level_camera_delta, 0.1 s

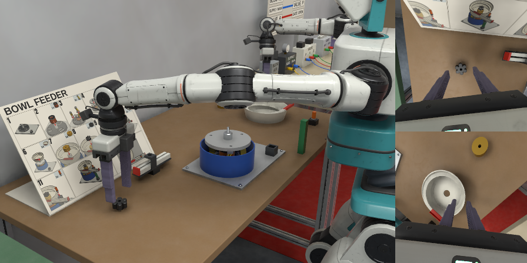R 283 549 1746, -2 97 -25, 8 26 96, 30. L -203 583 984, 1 100 0, 35 -1 94, 70. Base. Camera 640, 0 39 92, 100 0 0

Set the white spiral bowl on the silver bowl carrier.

R500500500 L499500501499500501500 B500500500
